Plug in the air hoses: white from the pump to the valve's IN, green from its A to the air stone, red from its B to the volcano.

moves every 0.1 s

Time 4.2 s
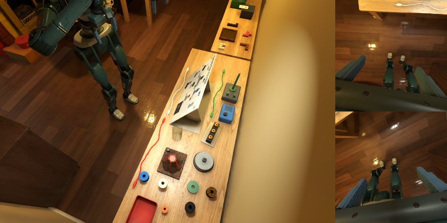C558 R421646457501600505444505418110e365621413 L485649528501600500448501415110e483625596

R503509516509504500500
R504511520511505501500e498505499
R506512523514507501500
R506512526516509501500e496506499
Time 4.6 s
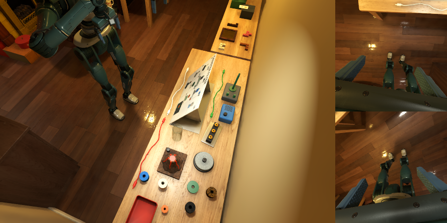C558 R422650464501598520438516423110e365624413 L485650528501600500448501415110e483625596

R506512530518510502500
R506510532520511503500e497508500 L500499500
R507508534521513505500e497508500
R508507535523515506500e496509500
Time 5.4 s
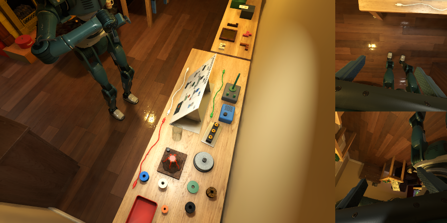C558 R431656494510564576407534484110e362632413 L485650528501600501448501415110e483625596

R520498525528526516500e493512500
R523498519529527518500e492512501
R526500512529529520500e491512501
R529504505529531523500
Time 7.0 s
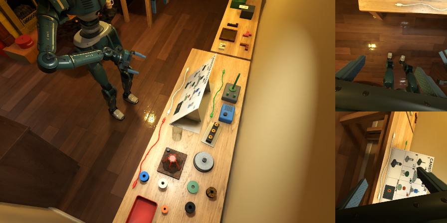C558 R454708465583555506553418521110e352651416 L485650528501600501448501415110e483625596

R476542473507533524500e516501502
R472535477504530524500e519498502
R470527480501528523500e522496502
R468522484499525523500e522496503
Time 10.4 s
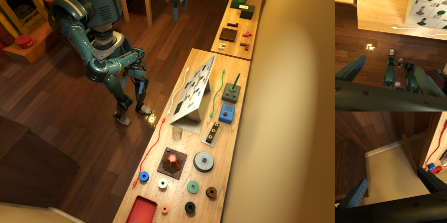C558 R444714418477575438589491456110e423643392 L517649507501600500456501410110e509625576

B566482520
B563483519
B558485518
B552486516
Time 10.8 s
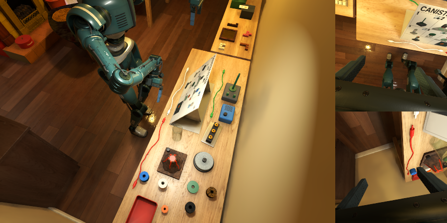C558 R470714403480575437592492461110e450643376 L538650496500600501461501408110e526625564

B545488514
B536490511
B526493508
B515495505
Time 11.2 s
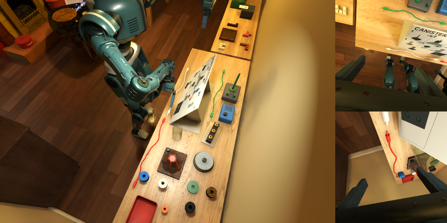C558 R486714394482575437593492464110e467643367 L551650490500600501464501407110e537625557

hold
hold
hold
hold
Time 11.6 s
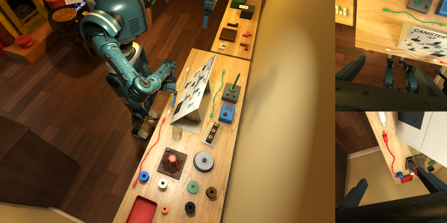C558 R487714394483575436593491465110e469643366 L552649490501600501465501406110e537625557

hold
hold
hold
L499500500
Re504495501 L499501501501501500500e499495502
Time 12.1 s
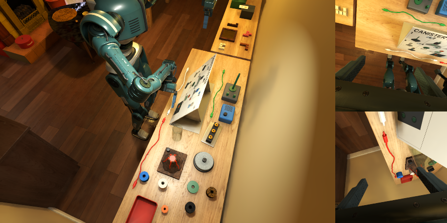C558 R487714394483575436593491465110e469643366 L552649490501600501465501406110e537625557

R500501500 L497503502502503501500
R500501500500500500496e505492502 L495504503502505501494e499494504
R500502500 L493507504503506501500
R500503500500500500496e505493503 L492509505504507501494e499494503
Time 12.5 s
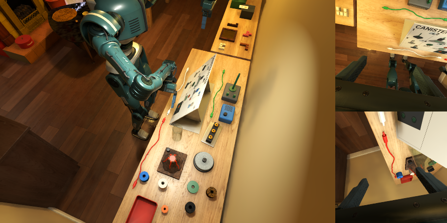C558 R487715394483575436593491465106e470641367 L550651491500600504459503409104e537623558

R500504500e504496502 L491511505506509502500e499493502
R501503499500500500496e505494502 L490512505506510502494e499490502
R500503499 L488515506507511502500e499492502
R500504499500500500495 L488516507508512503495e500492499
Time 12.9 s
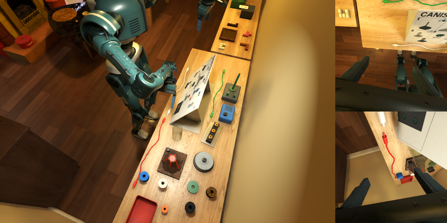C558 R487716393483575436593491465098e472639368 L546656493498599512448509415094e536620559

R501504500 L488517507508514503500e500492499
R501505499500500500496 L488518507508514503494e500492499
R500505499 L489519508508514503500e501493496
R500504499500500500495 L490519507508514503495e501493495
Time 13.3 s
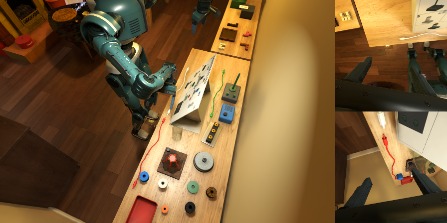C558 R488718393483575436593491465089e472640368 L541664497498597525430517430083e537617558

R501505500 L490520506508514503500e502493493
R500505500500500500496 L490521506509513503494e503494491
R501504499 L491520505508513502500e503492489
R500505499500500500495 L492522506508514502494e503494488
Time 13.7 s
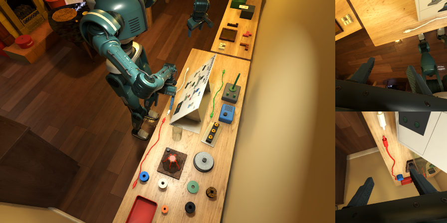C558 R488720393483575436593491465080e472640369 L537672499500593536419521446072e538614554

R501504499 L493521505508514503500e503494486
R501504499500500500496 L493522505508514503495e503493483
R500505499 L494523504508514503500e503495481
R500504499500500500495 L495522504508514502494e504496480
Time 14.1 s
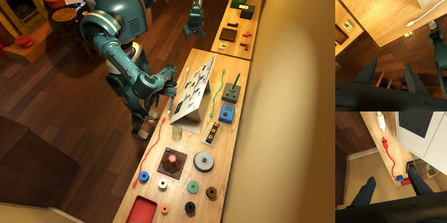C558 R488722393483575436593491465071e473642369 L534681502505589546409523466060e539611547

R500505499 L496523505508513502500
R501505499500500500496 L496524504508513503494
R501505500 L496525503509514503500
R501504500500500500495 L497523503508514503495
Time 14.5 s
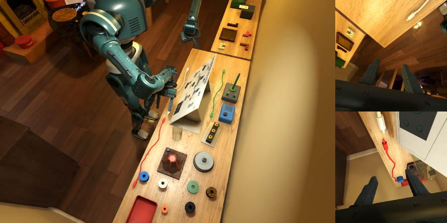C558 R488724392482575436593492464062e473642369 L532691504512583555403522488048e541615539

R500505500 L497524503508514503500e502511480
R500505500500500500496 L498524503508514502494
R501504499 L499525502508514502500
R501504499500501500495 L499525502508513503494
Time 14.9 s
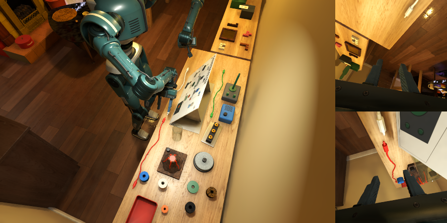C558 R489726392482575436593492464053e473644370 L531703505523575562403518513037e541620530

R500505499 L500526501508514503500
R500505499500500500496 L501525501508514502496
R500505499 L501525501507513502500
R500504500500500500495 L501526500506511502500
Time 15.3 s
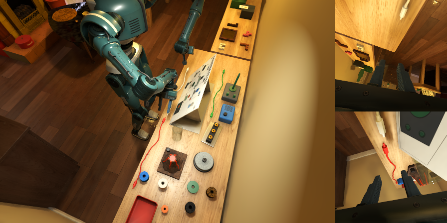C558 R489728392482575436593492464044e473645370 L532713506532569565407512534027e540628522

R501504500 L500528499504506502500
R501505499500500500496 L500529497
R501505499 L500530495
R501504499500500500496 L500530494e493519487
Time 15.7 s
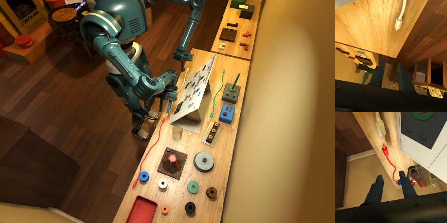C558 R489730391482575436593492464035e473646371 L532725505535567566408509539027e538637517

R501504499 L500528493
R500504499 L500525493
R500504500 L500523493e494521496
R500502500500500500496 L501519494e494522501
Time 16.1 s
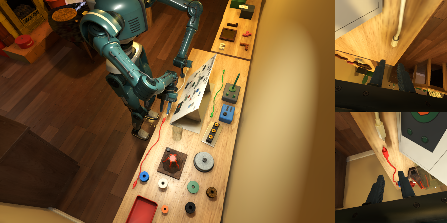C558 R489731391482575436593492464031e473647371 L532736502535567566408509539027e535645513

R500501500 L501515495
R500501499 L501511497
R500502500 L500508498
L500505499
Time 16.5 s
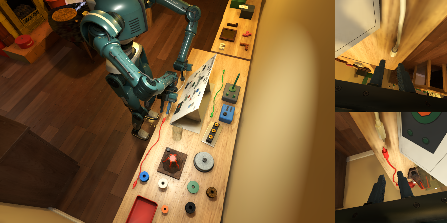C558 R489732391482575436593492464027e473647371 L532741501535567566408509539027e533651513

hold
hold
L500500500
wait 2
L500502500
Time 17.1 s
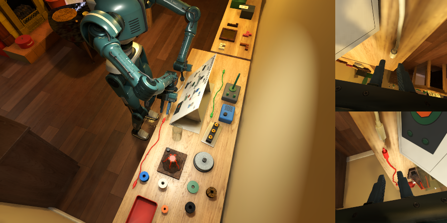C558 R489732391482575436593492464027e473647371 L532742501535567566408509539027e533651512

L500504500
L501507500500501500500
L501510501e496511504
L501511501
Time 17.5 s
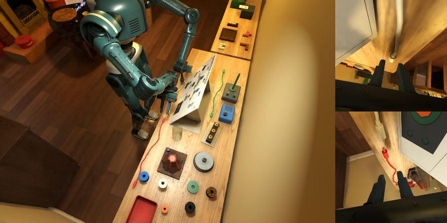C558 R489732391482575436593492464027e473647371 L532745501535567565409509540027e532654513

L501511501500500499500e495513505
L501508500
L500506501
hold
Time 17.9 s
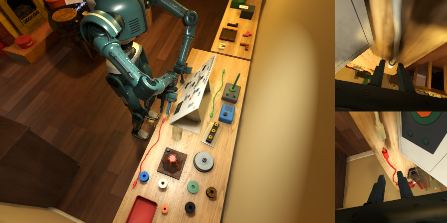C558 R489732391482575436593492464027e473647371 L533748501536566566409510540027e531658514

hold
L500501501500500500493
L500502501500500500487
hold
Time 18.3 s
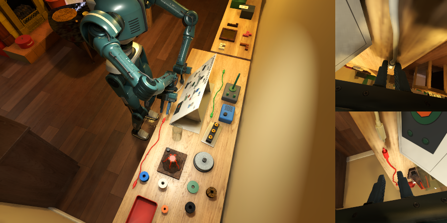C558 R489732391482575436593492464027e473647371 L532749501536566566409510540015e530658514

hold
hold
L502501500499500500493
L502501500499500500493
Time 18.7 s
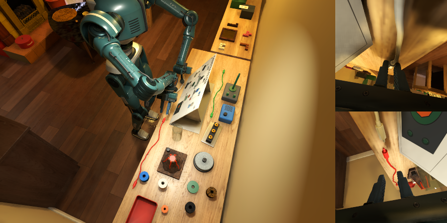C558 R489732391482575436593492464027e473647371 L533749501536567566409510540013e530658514

L501501500499500500493
L501501500500500500493
L501501500500500500494
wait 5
R501501500 L500499500
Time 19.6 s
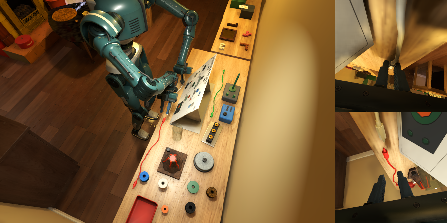C558 R489732391482575436593492464027e473647371 L533749501535566566409509540013e530658514

R501502501 L500497499
R502503504 L499492499
R502504506 L497489499499500500500
R503505507 L497489499496500501500
